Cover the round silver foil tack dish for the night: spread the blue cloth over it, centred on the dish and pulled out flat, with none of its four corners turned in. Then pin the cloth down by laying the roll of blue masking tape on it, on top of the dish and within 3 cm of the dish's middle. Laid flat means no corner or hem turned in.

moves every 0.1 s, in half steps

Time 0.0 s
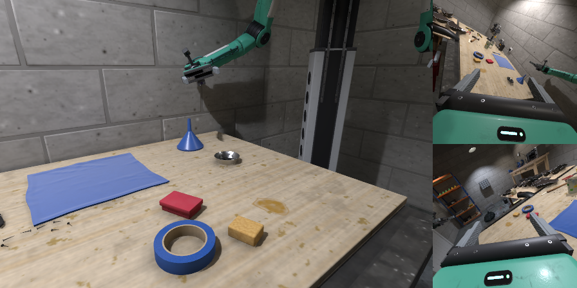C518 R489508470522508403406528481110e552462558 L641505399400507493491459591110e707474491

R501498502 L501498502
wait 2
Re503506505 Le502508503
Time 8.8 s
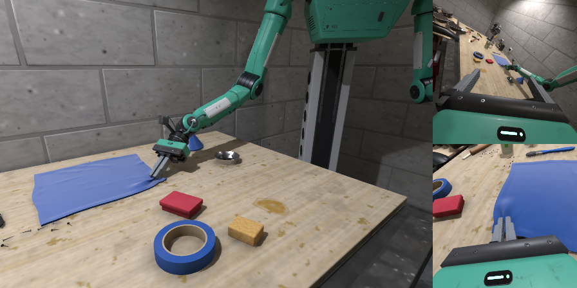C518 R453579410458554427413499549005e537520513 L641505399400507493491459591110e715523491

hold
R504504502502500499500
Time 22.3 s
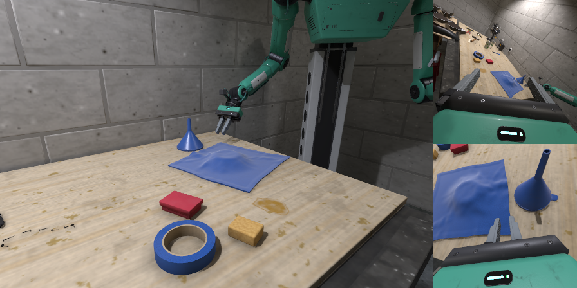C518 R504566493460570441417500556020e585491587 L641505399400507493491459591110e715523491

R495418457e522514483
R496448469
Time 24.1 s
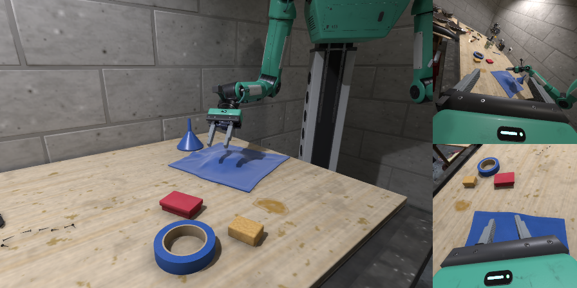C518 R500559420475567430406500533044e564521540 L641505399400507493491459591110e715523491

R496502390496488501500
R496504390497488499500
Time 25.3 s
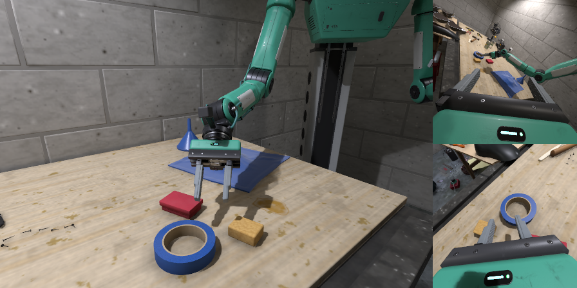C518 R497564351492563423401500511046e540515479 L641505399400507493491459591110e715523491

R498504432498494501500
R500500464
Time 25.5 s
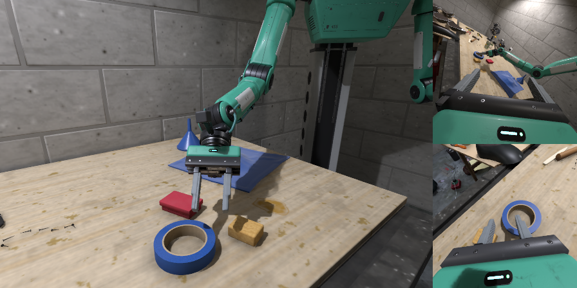C518 R496565344493563423400500509046e538510471 L641505399400507493491459591110e715523491

hold
R503498501
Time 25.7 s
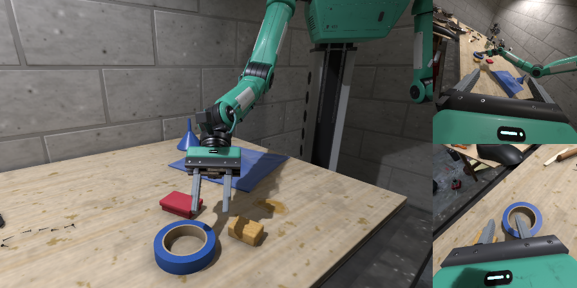C518 R497565344493563423400500509046e538510469 L641505399400507493491459591110e715523491

R501498502
R501500497
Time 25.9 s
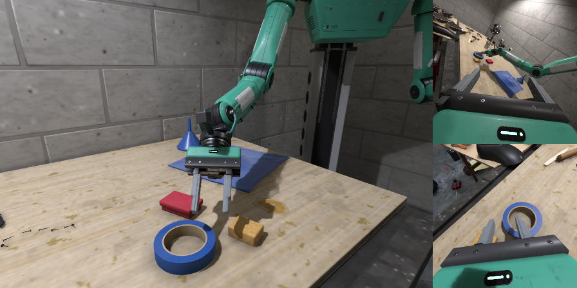C518 R497565343493563423400500509046e538509469 L641505399400507493491459591110e715523491

R497518485
R497534471499500498500
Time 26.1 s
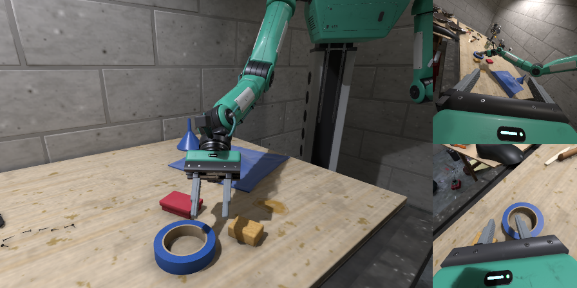C518 R496567341493563423400500509046e537508467 L641505399400507493491459591110e715523491

R497542471
R497542481
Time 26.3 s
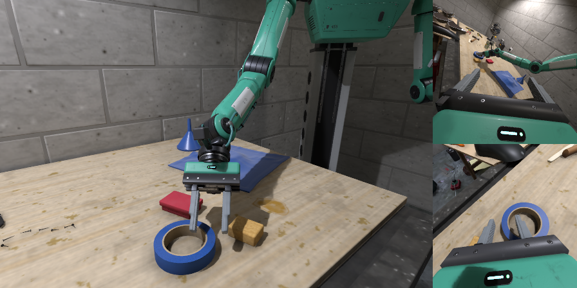C518 R496572338494563422400501509046e536504461 L641505399400507493491459591110e715523491

R497538492
R499530496
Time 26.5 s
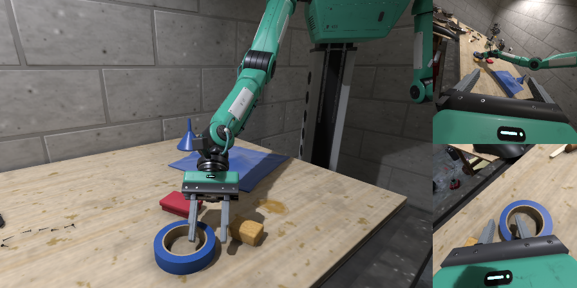C518 R496576337494563422400501509046e536500456 L641505399400507493491459591110e715523491

R501518497
R501504497502500499460
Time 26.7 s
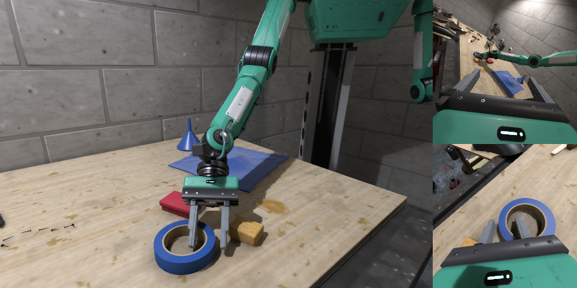C518 R496578336494563422400501509046e535497452 L641505399400507493491459591110e715523491

R502498499503500501460
R502496499501500502460
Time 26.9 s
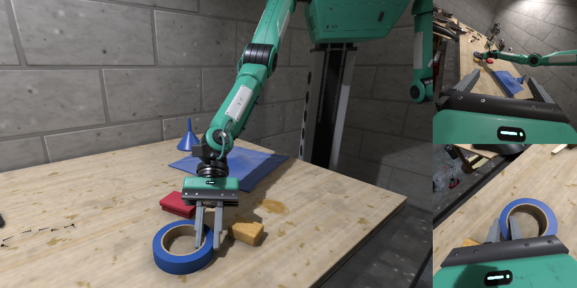C518 R496578336494563423400501509021e535495450 L641505399400507493491459591110e715523491

hold
hold
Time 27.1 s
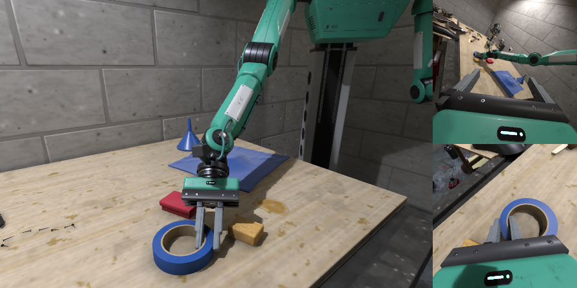C518 R496578336494563423400501509021e535494449 L641505399400507493491459591110e715523491

hold
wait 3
R501482502
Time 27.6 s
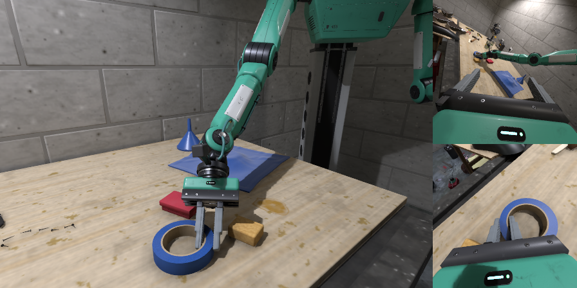C518 R496578336494563423400501509021e535494449 L641505399400507493491459591110e715523491

R501466502
R503450508
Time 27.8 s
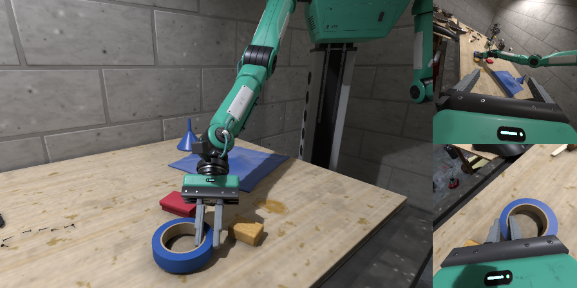C518 R495576336493563423400500509021e535497453 L641505399400507493491459591110e715523491

R506440516
R508440526e508544559
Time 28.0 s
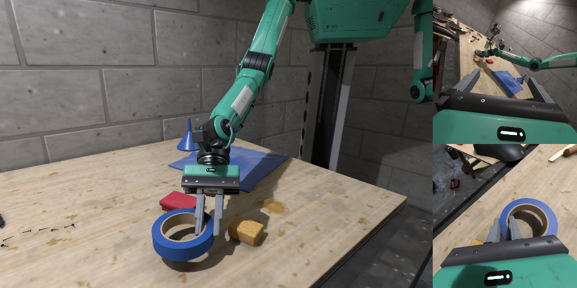C518 R496570337493564423400500509021e535502460 L641505399400507493491459591110e715523491

R507446529
R506466520498502501500
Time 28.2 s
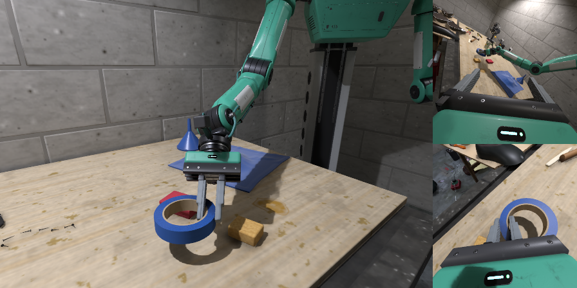C518 R497565340493563423400500509021e536507466 L641505399400507493491459591110e715523491

R503484508
hold
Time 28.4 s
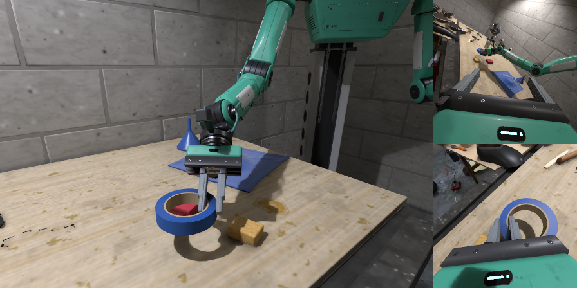C518 R497563341492563423400500510021e536508467 L641505399400507493491459591110e715523491

hold
hold
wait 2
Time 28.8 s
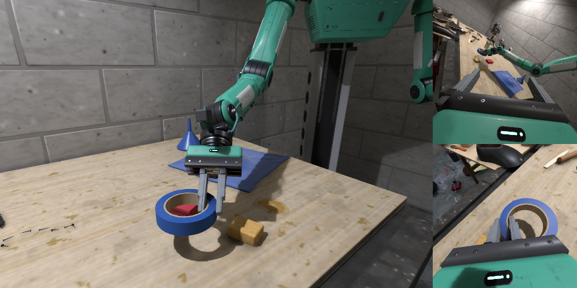C518 R497563341492563423400500510021e536508467 L641505399400507493491459591110e715523491

R501494502
hold
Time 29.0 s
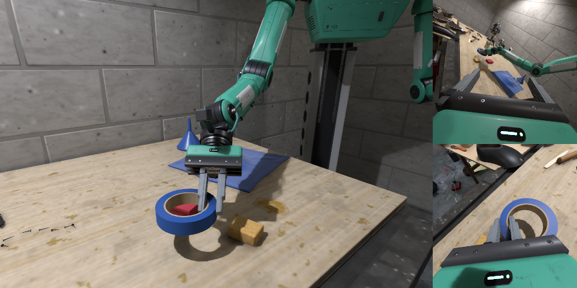C518 R497563341492563423400500510021e536508467 L641505399400507493491459591110e715523491

hold
hold
R508496533
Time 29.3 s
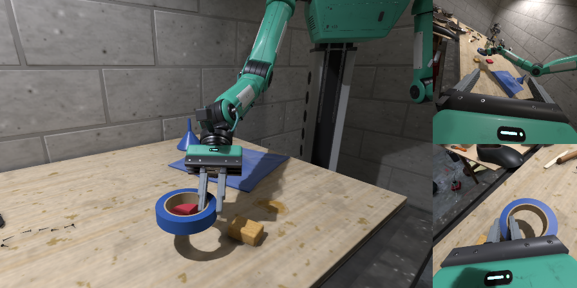C518 R497563341492563423400500510021e536508467 L641505399400507493491459591110e715523491

R517494568500502500500
R523496595500504500500
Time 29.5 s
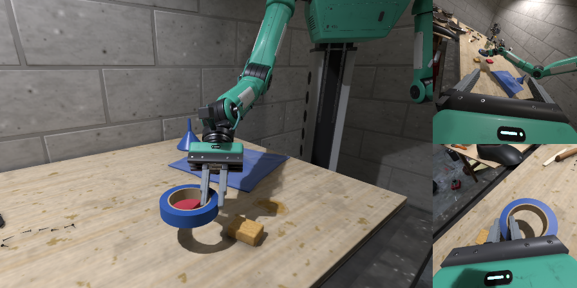C518 R498563347492563423401500511021e538512475 L641505399400507493491459591110e715523491

R525494601497506499500
R526496608
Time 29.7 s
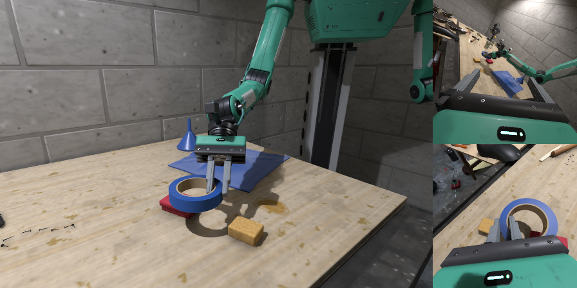C518 R501562358490563423401500513021e540517486 L641505399400507493491459591110e715523491

R526498608500504500500e536534604
R526496608500506500500
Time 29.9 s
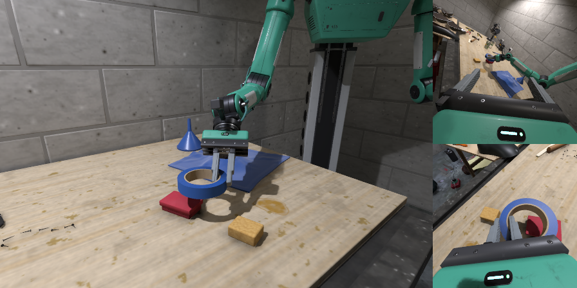C518 R503562369489563423401500514021e543521498 L641505399400507493491459591110e715523491

R526496608500506500500
R525496609500504500500
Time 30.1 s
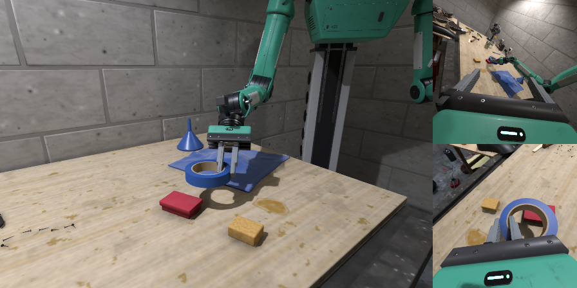C518 R506561380487563423401500517021e548523508 L641505399400507493491459591110e715523491

R525496609500504500500
R525496609500506500500
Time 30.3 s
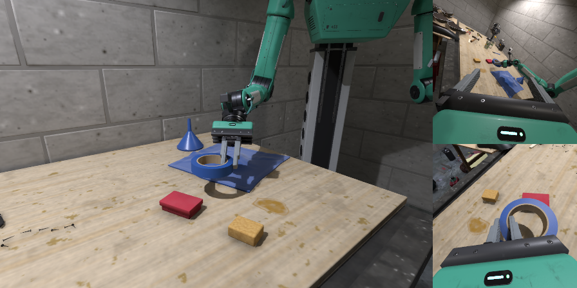C518 R508561391486563424402500518021e551523519 L641505399400507493491459591110e715523491

R525496606500506500500
R525496606500506500500
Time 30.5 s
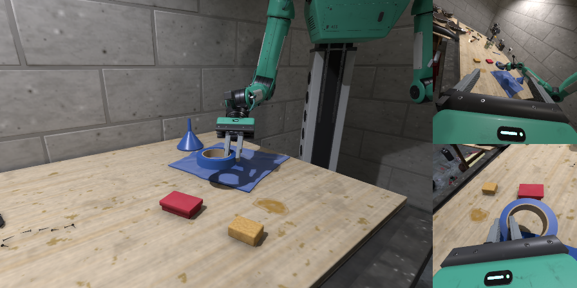C518 R511561402484563424402500520021e556523530 L641505399400507493491459591110e715523491

R523496607
R525496609500504500500
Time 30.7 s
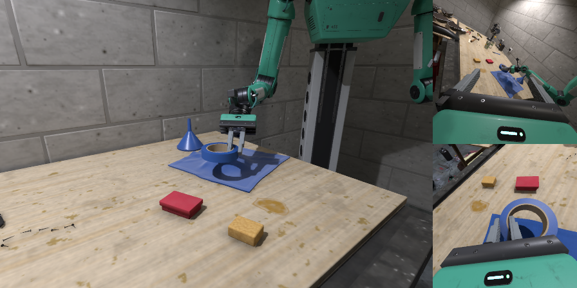C518 R513561413483563424402500522021e560521540 L641505399400507493491459591110e715523491

R523496607498506501500
R524502597
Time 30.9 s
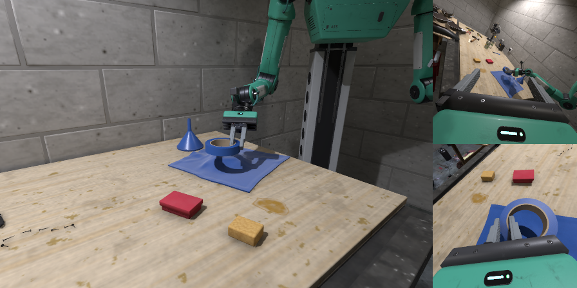C518 R516560424482563425403500524021e564518550 L641505399400507493491459591110e715523491

R520508588500504500500
R516520571
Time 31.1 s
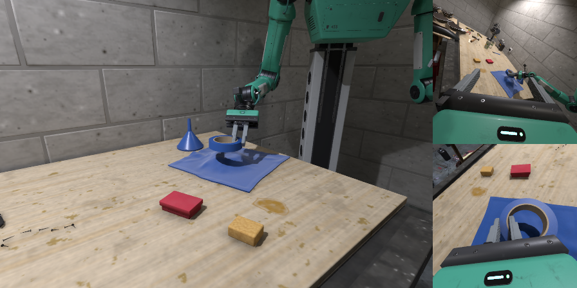C518 R518561434480563425403500525021e568514559 L641505399400507493491459591110e715523491

R512532557
R509536542
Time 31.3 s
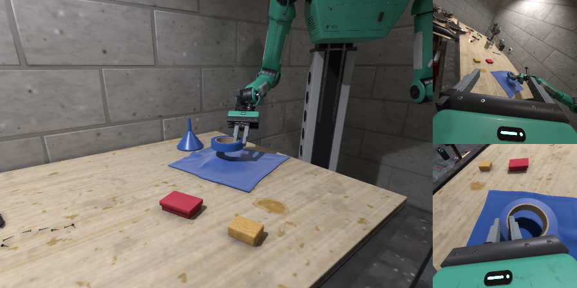C518 R520564440480563425403500526021e569511564 L641505399400507493491459591110e715523491

R507532532
R505518518
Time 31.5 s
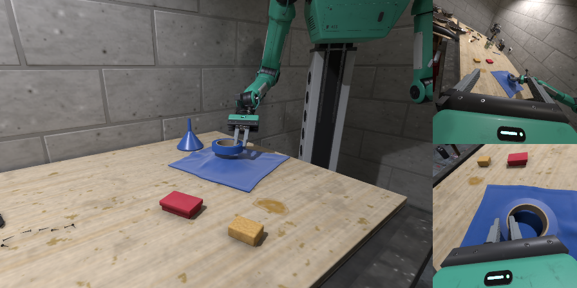C518 R520568443480563425403500526021e569510566 L641505399400507493491459591110e715523491

hold
hold
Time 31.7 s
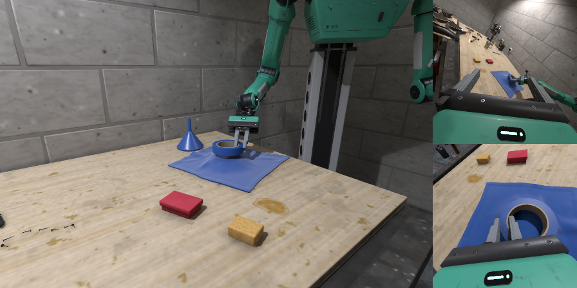C518 R520569444480563425403500525021e569509567 L641505399400507493491459591110e715523491

hold
R501500502
R503504505
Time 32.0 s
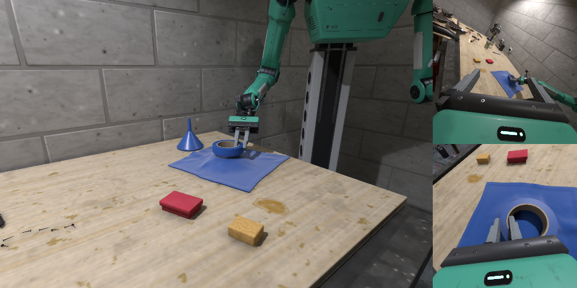C518 R521569444480563425403500525021e569510567 L641505399400507493491459591110e715523491

R504506507
R502508503
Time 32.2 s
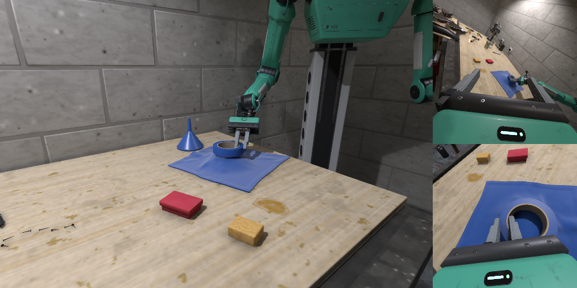C518 R521570444480563425403500525021e569509567 L641505399400507493491459591110e715523491

R501510502
R501510502
